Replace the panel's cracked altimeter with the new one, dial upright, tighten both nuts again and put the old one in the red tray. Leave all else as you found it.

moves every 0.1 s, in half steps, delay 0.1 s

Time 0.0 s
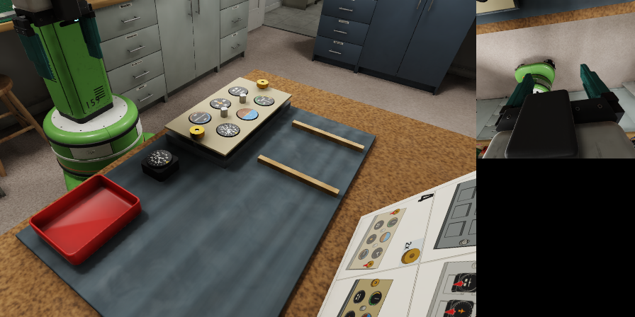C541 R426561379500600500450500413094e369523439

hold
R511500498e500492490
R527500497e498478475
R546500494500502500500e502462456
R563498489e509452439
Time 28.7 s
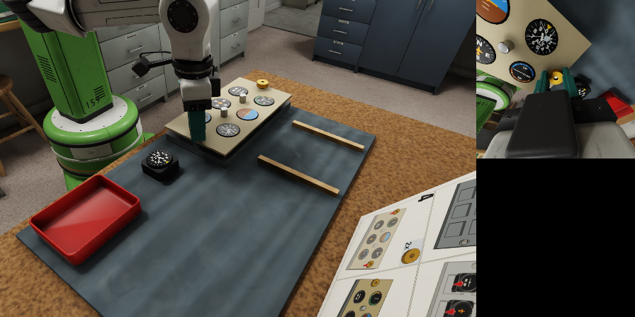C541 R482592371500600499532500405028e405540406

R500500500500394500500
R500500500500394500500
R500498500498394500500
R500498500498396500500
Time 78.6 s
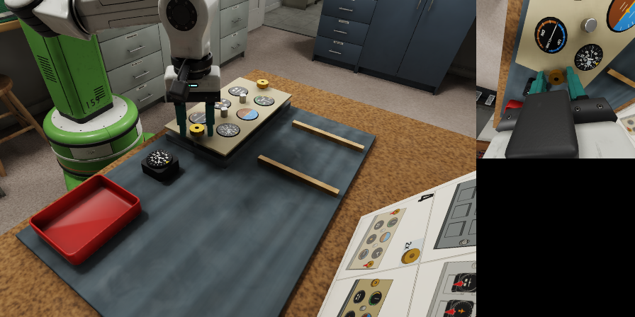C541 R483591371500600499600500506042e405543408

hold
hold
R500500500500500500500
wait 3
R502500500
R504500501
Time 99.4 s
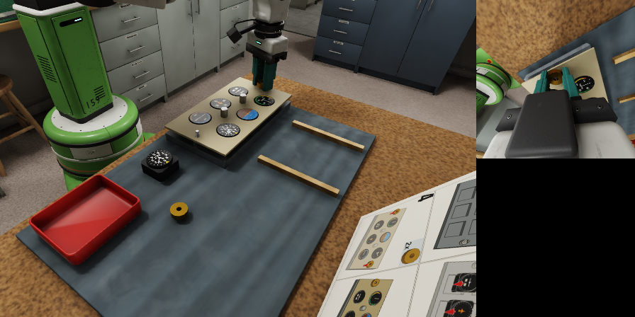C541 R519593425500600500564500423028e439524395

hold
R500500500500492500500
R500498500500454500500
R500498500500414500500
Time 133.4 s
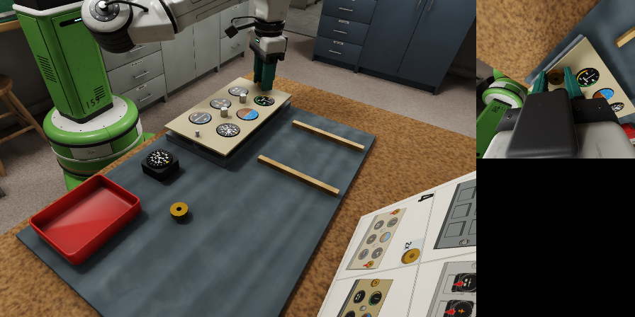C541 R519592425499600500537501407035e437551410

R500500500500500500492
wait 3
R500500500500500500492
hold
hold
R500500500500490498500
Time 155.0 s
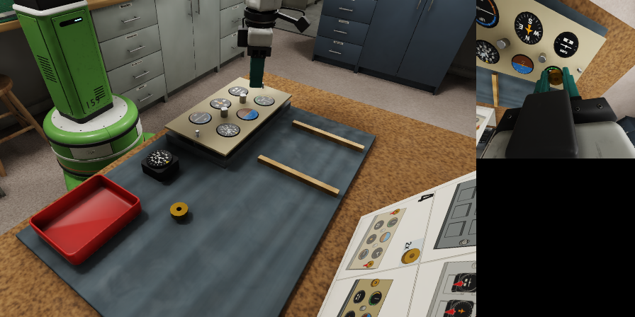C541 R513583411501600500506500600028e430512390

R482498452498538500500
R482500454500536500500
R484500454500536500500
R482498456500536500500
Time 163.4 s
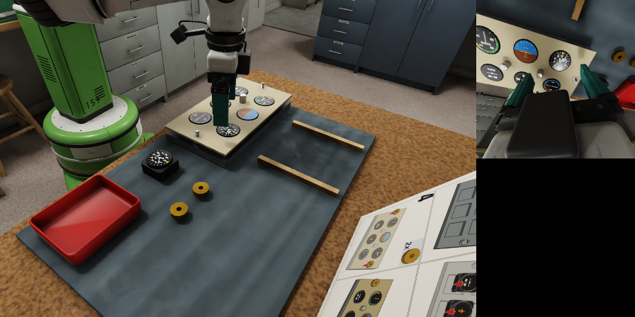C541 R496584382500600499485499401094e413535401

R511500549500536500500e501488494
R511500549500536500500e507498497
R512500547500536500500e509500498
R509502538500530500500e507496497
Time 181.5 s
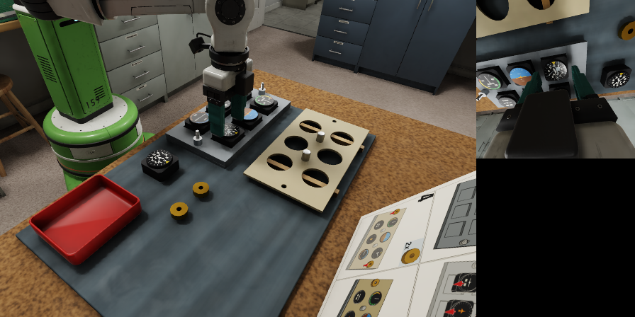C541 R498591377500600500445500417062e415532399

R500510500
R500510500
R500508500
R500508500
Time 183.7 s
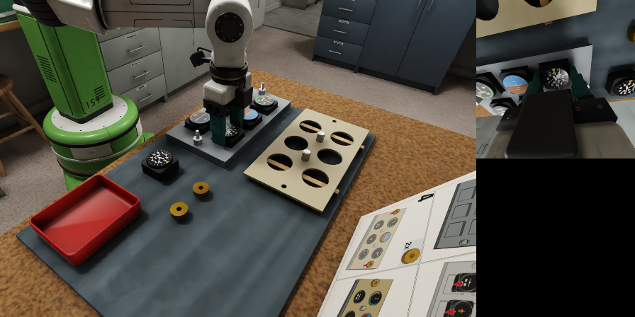C541 R498597377500600500445500417054e415535400

hold
R500500500500500500493
R500500500500500500504
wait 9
R500502500
hold
hold
hold
R500500500
R500498500
R500494500
R500492500
R500492502
R500492502
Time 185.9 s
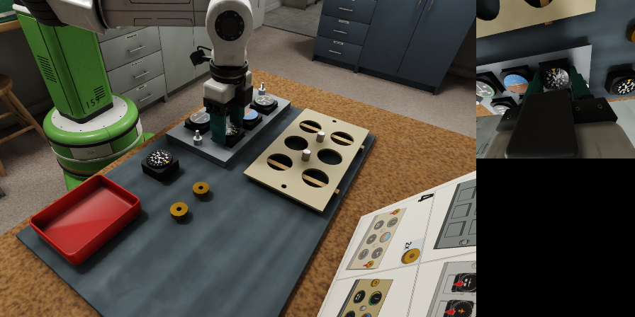C541 R498596377500600500445500417053e415535400

R500490500
R500490498
R500490500
R500492500
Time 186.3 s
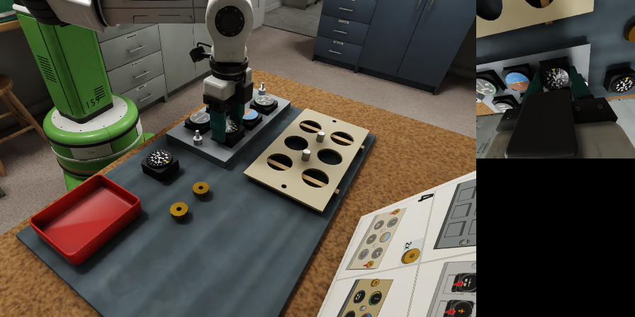C541 R498595377500600500445500417053e415534400

R500494500
hold
hold
hold
R500484500
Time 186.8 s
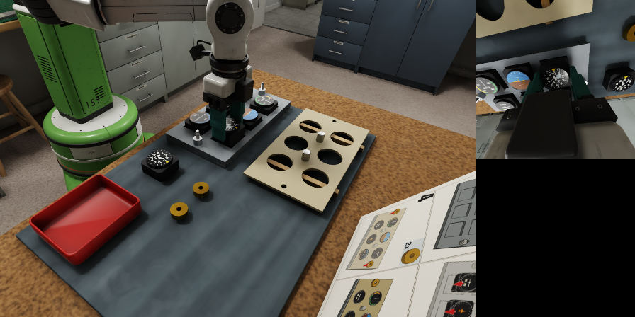C541 R498594377500600500445500417053e415534400

R500470500
R493458493e492474490
R483454483
R471462468
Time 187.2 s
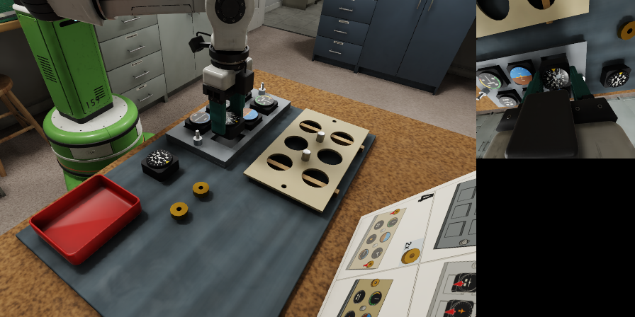C541 R497589377500600500445500417053e414531398

R461478460
R453490455
R452498453
R452500453e471488503
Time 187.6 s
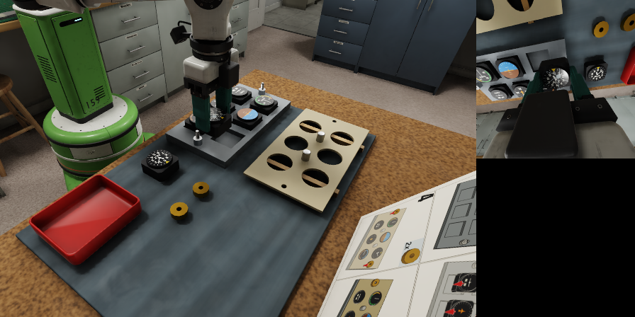C541 R489583369500600500445500417053e409528398

R451500454e473486501
R453500455e475488502
R453502455e477490504
R452500453e481490503
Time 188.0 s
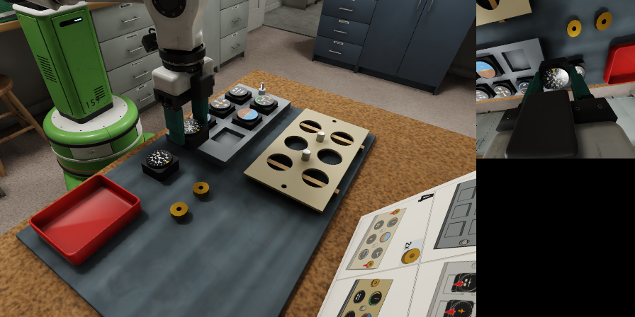C541 R479584359500600500445500417053e403525399

R454500453e483490503
R456502453e486492501
R455500455e487492502
R453500455e490490500
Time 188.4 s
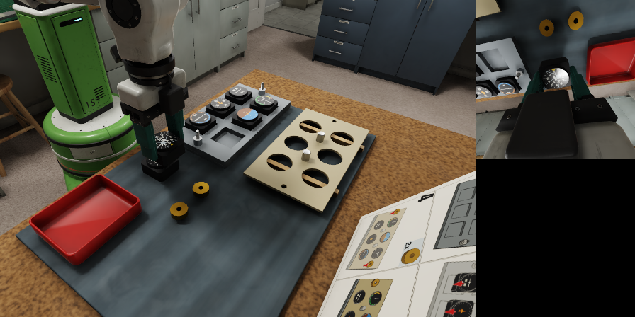C541 R469584349500600500445500417053e400523399

R454500453e489490502
R454502453e492490501
R453502455e494490499
R451500454e496490499
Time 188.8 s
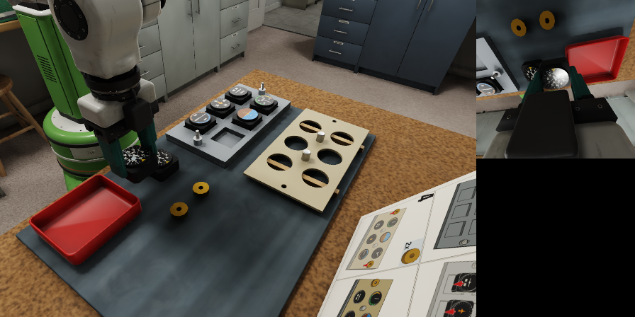C541 R459585339500600501445500417053e398521399

R451502454e500490498
R453510455e504494499
R459522460e511500496
R467534468e515508497
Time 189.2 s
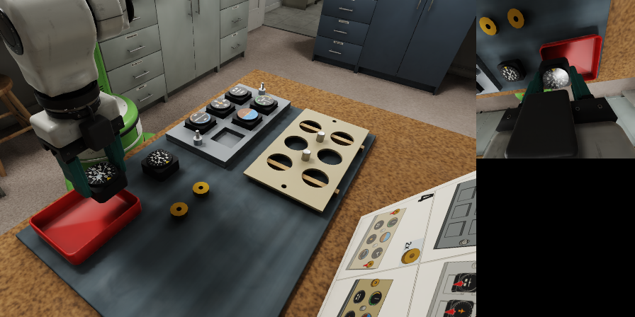C541 R449586329500600501445500417053e399519398

R476542475e518514499
R486542487e514516501
R494532497
R500518500498500500500
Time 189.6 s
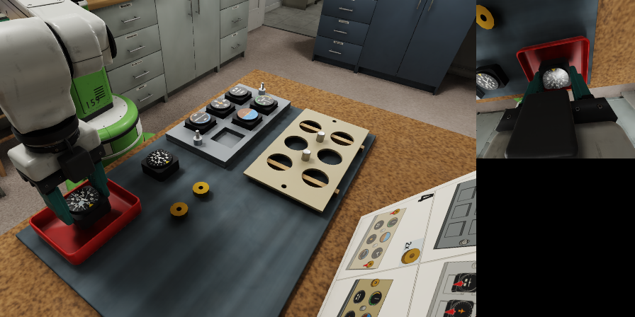C541 R443594324500600501445500417053e402522398

hold
hold
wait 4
R500500500
R500502500
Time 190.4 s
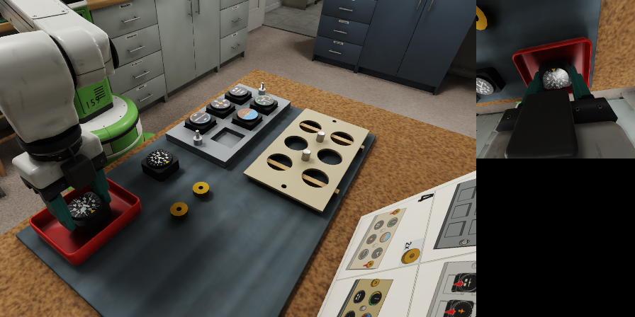C541 R443597324500600500445500417053e402523398

R502504500
hold
R500502502
R500502502
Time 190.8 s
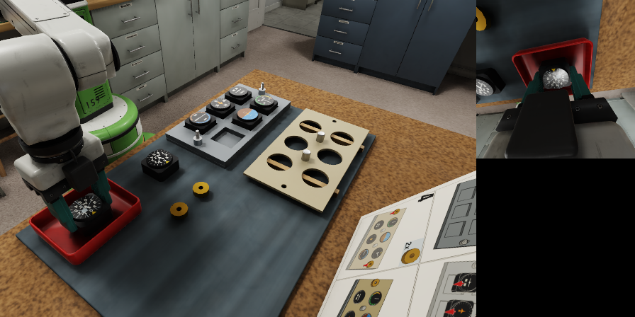C541 R443598324500600500445500417053e403524398

R500504500
R500498500
hold
hold
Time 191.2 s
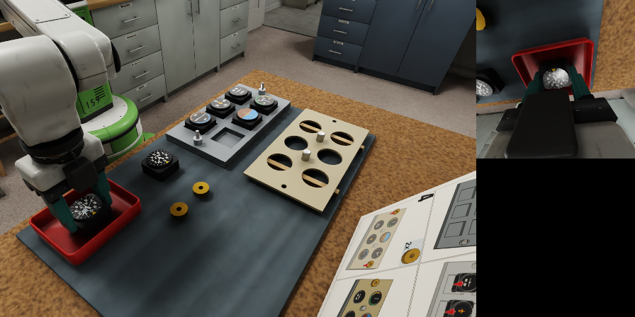C541 R443598324500600500445500417053e403524398

hold
hold
hold
R500500500500500500514
R500500500500500500512
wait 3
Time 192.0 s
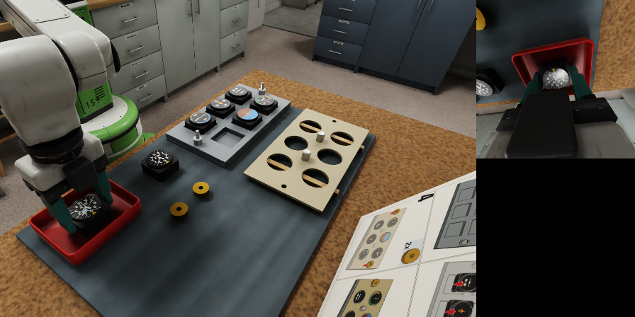C541 R443598324500600500445500417061e403524398

hold
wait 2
R500488500
R502476500
R507466507
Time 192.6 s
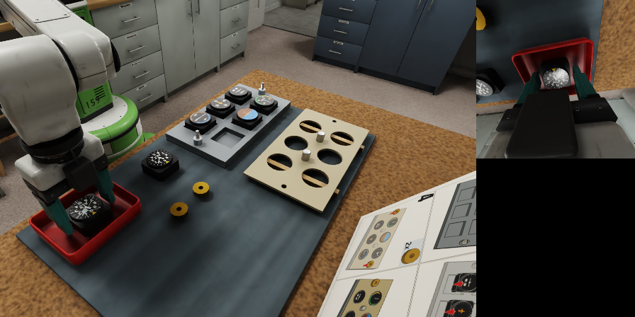C541 R443597324500600500445500417065e403524398

R511464518
R519474530
R526486537
R529496542
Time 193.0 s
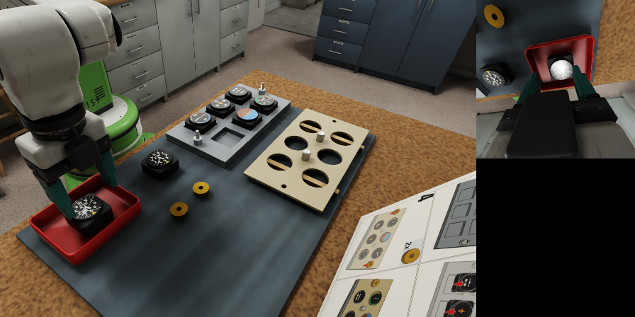C541 R446591327500600500444500417065e399522399

R529500544e486506508
R531500544e489504506
R531498542
R529500544
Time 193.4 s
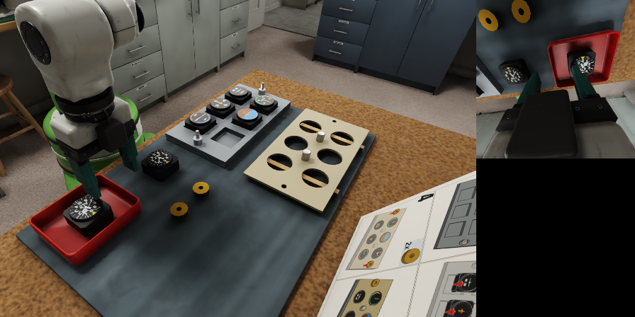C541 R452590336500600500445499417065e396524401

R529500544
R531500544
R531500542
R529504542e499508504
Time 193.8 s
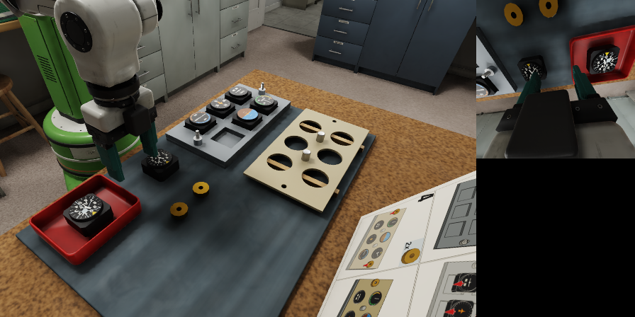C541 R459590346500600500445500417065e395527403

R527508540
R521512530
R514514521
R508508512
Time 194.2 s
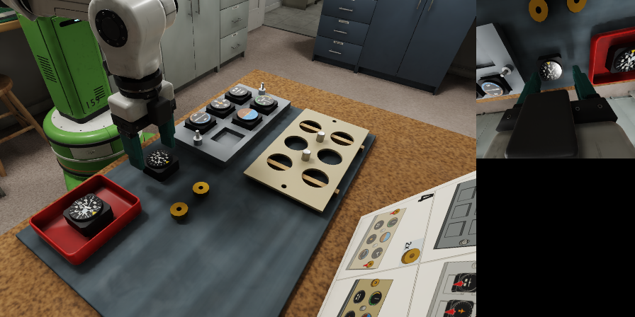C541 R465592354500600500444500417065e395529404

hold
R500500500
hold
hold
hold
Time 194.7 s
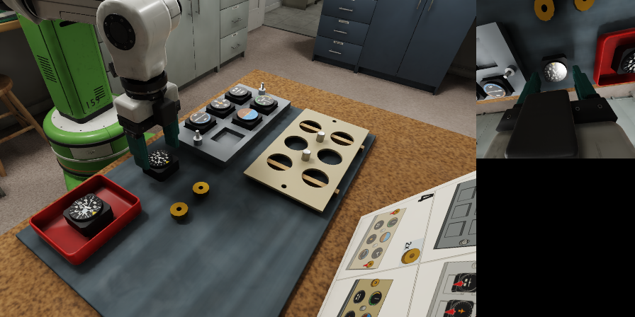C541 R466593355500600500445500417065e395530404

R498504500
R500508500
R500512500
R500516500
R500518500
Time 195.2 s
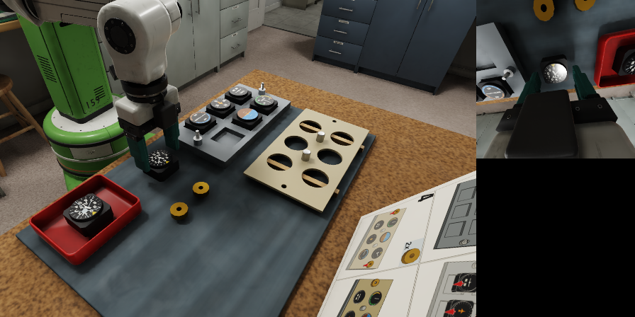C541 R466595355500600500444500417065e395531404

R500518500
R500514500500498500500
R500510502
R500506502
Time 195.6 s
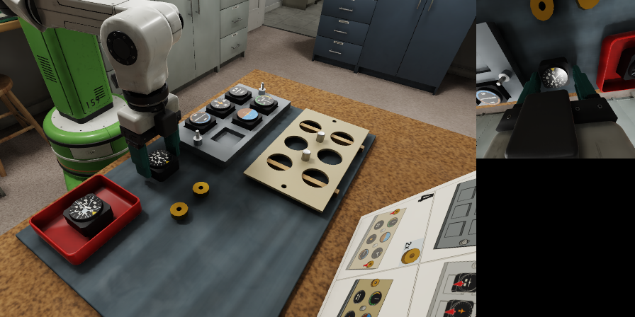C541 R466598355500600500445500417065e396533405

R500502500
hold
hold
R500498500500500500493
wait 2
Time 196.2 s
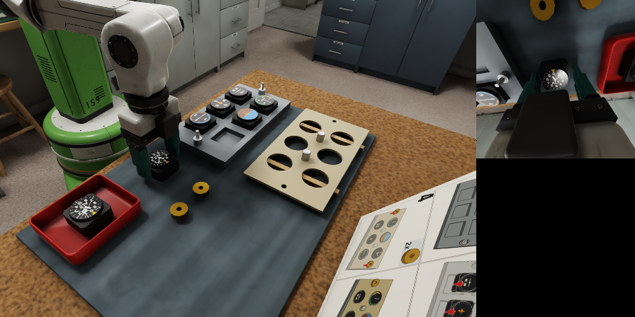C541 R466599355500600500445500416065e396533405

hold
hold
R500500500500500500493
hold
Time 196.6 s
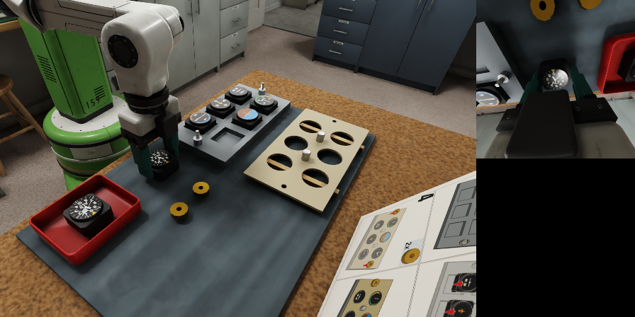C541 R466599355500600500445500416054e396533405

R500500500500500500493
hold
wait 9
R500490500
R500478500
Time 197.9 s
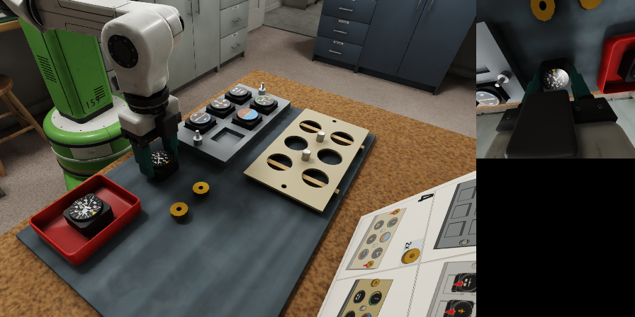C541 R466599355500600500445500416053e396533405

R500464500
R500456500e494476491
R505454505e496474489
R515456509e502478488
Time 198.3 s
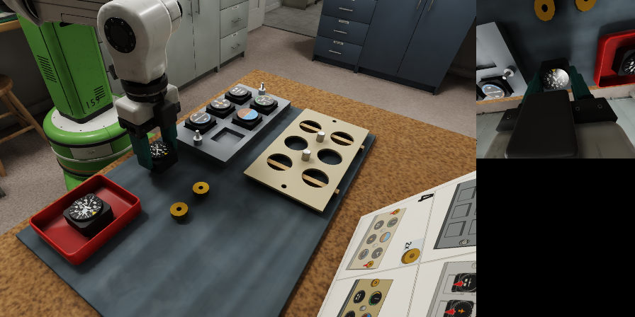C541 R466593355500600500445500416053e395530404

R520458514
R521462516
R527474519
R534490523
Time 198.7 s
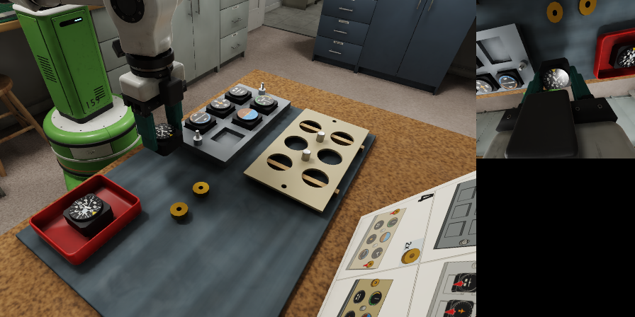C541 R469584358500600500445500416053e396526402

R538498527
R540498528
R538498527
R538500527
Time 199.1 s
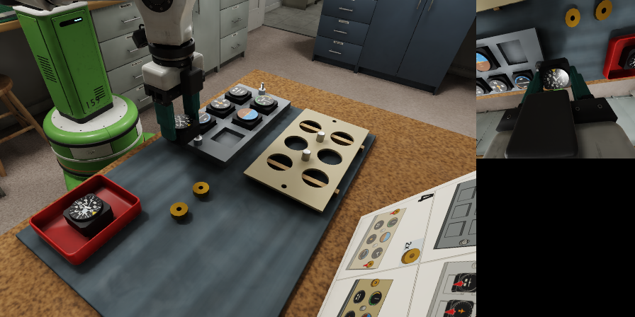C541 R477583363500600500445500416053e400527401

R538500527e524500492
R538500527
R538498527
R538498527
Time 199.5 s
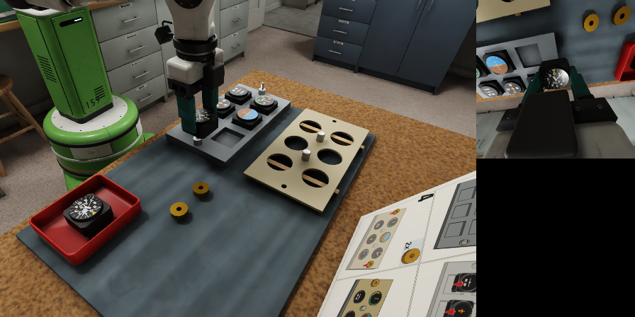C541 R485583369500600500445500416053e405528399

R540498528
R540500526
R533512522
R523526516
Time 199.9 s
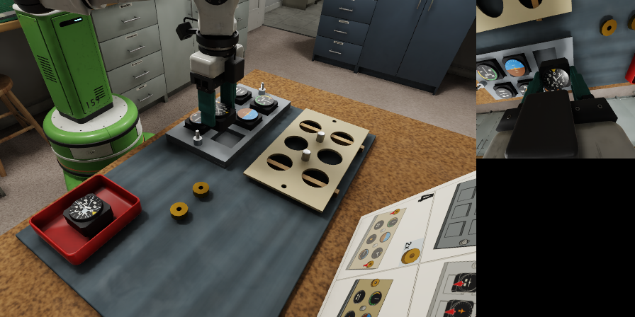C541 R494583375500600500445500416053e412529398

R512536510e511514504
R507540505500502500500e507514505
R502534502
R502526500
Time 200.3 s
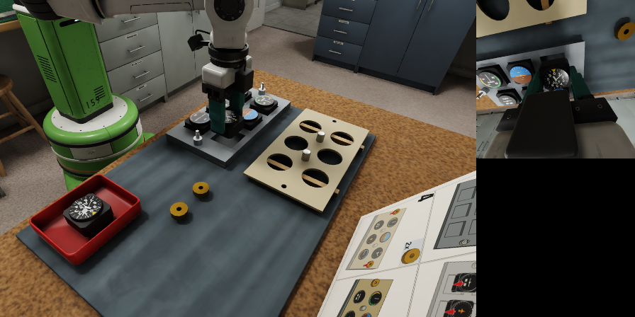C541 R497590377499600500445500417053e415533399

R500512500
hold
hold
hold
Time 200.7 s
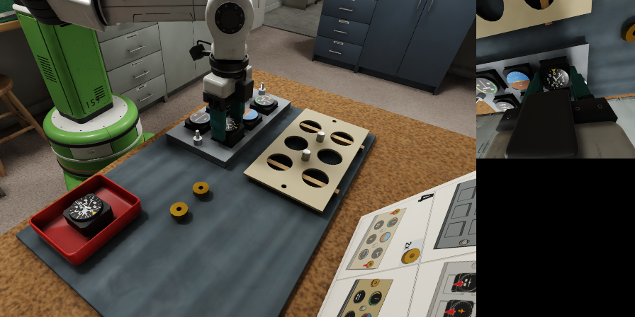C541 R498594377500600500444500417053e415534400

hold
R500500500
hold
R500500502
R500500502
R500502502
hold
R500502500
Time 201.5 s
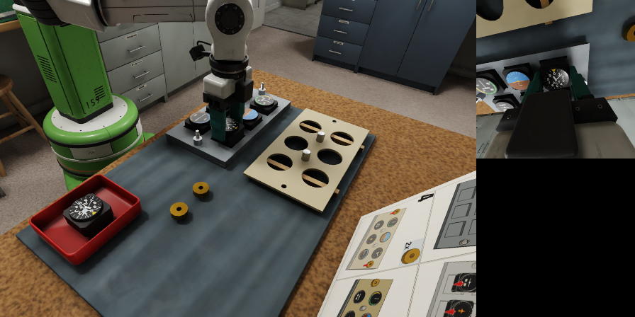C541 R498594377500600500444500417053e415535400

hold
R500502500
R500502500
R500502500
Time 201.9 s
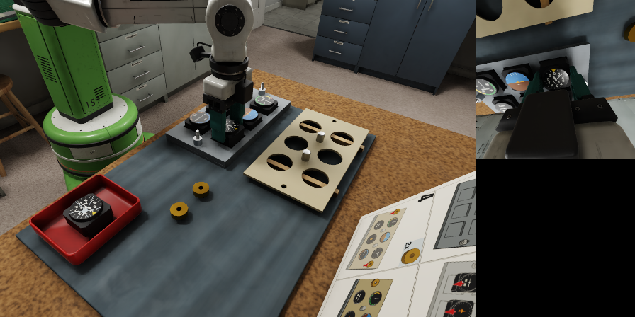C541 R498595377500600500444500417053e415535400

R500502500
hold
R500502500
hold
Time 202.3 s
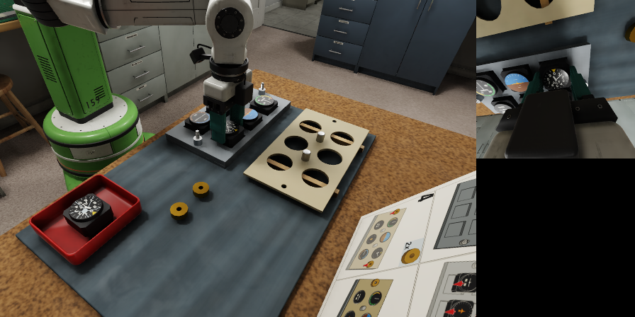C541 R498595377500600500444500417053e415535400

R500502500
hold
R500502500
hold
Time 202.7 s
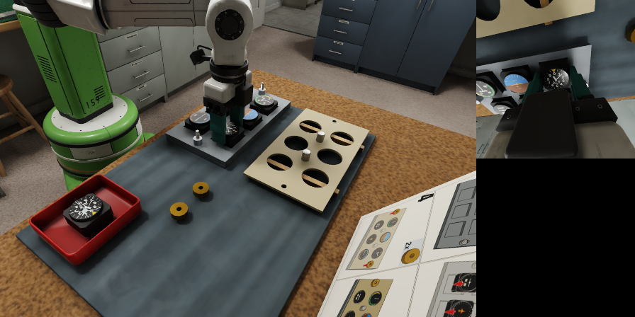C541 R498596377500600500444500417053e415536401

R500502500
R500502500
R498502502
R498502502
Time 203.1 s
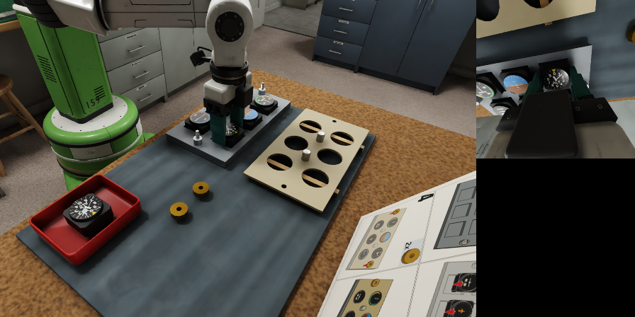C541 R498597377500600500444500417053e415536401

R500502500
R500502500
R500498500
hold
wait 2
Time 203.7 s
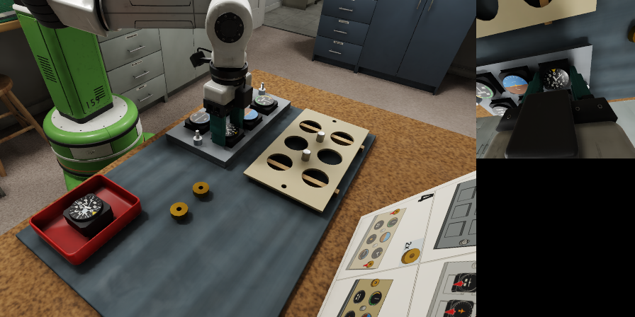C541 R498597377500600500444500417053e415536401

hold
hold
R500500500500500500515
R500500500500500500509
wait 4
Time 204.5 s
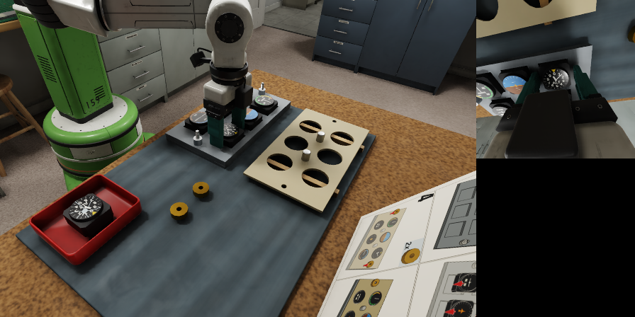C541 R498597377500600500444500417064e415536401

hold
hold
R500488500
R500476500
R504464499
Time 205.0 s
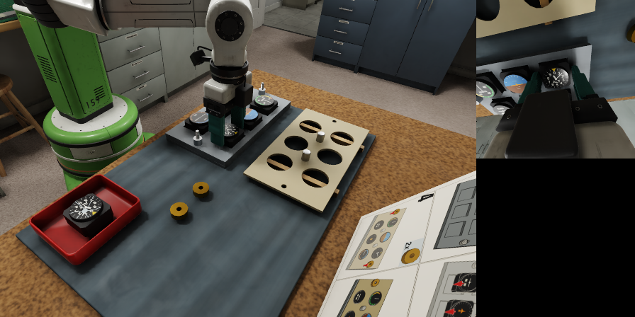C541 R498596377500600500444500417062e415536401

R513460496500500500532
R525466496
R535476496
R544488494
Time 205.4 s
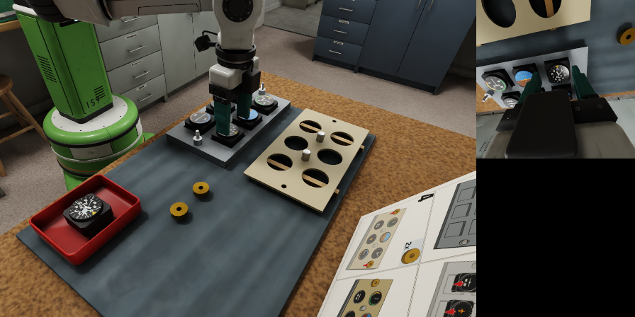C541 R502588377500600500445500417068e418533399

R548498493
R550502493e548488493
R550502493
R550500493
